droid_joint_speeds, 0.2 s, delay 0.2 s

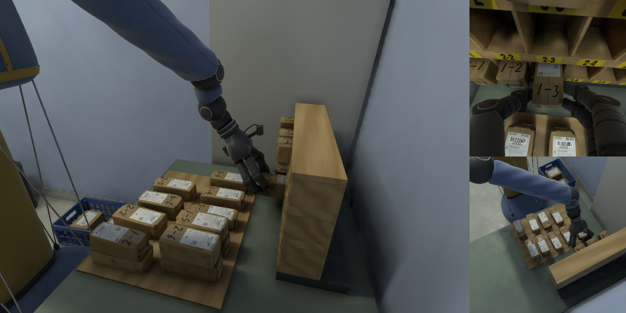R joints 91 8 -125 82 -46 -31 -105, 957 47 93, 61 -1 -79, -3 -100 -1, 48, tips 0 -36 176, 15 35 178, -15 35 178. Torso joints 844. Base. Camera 972 -593 503, -15 87 -47, 98 18 2

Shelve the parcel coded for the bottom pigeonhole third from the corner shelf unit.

[-0.05, -0.01, 0.03, -0.08, 0.02, 0.01, -0.08, 0.78, 0.000, 0.000, 0.000, 0.000, 0.000, 0.000, 0.000, 0.000, 0.000, 0.015, 0.000, 0.000, 0.00]
